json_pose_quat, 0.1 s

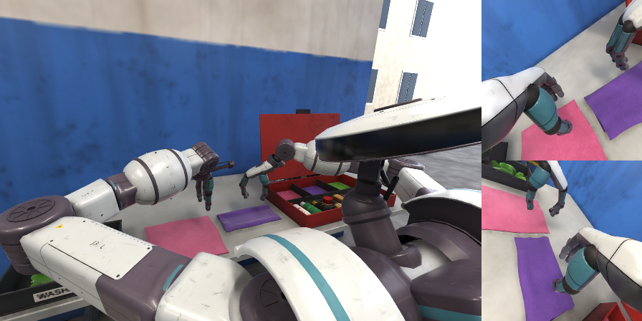R 781 -111 922, 0 3 -100, 66 76 2, 55, tips 21 20 153, 30 96 155, 6 96 155. L 785 115 932, 0 -4 -100, -100 6 0, 65, tips 21 -15 154, 30 -101 155, 6 -100 155. Base. Camera -59 343 1361, 87 -40 -28, -41 -91 2
{"right": {"position": [0.781, -0.111, 0.922], "rotation": [0.006, -0.350, -0.937, -0.012], "gripper": 0.055, "thumb": [0.021, 0.020, 0.153], "index": [0.030, 0.096, 0.155], "middle": [0.006, 0.096, 0.155]}, "left": {"position": [0.785, 0.115, 0.932], "rotation": [0.012, 0.686, -0.728, 0.013], "gripper": 0.065, "thumb": [0.021, -0.015, 0.154], "index": [0.030, -0.101, 0.155], "middle": [0.006, -0.100, 0.155]}, "base": [0.000, 0.000, 0.000]}

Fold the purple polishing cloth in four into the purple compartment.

{"right": {"position": [0.780, -0.103, 0.916], "rotation": [0.007, -0.275, -0.961, -0.011], "gripper": 0.056, "thumb": [0.022, 0.020, 0.153]}, "left": {"rotation": [0.013, 0.686, -0.728, 0.012], "thumb": [0.021, -0.014, 0.153], "middle": [0.006, -0.101, 0.155]}}
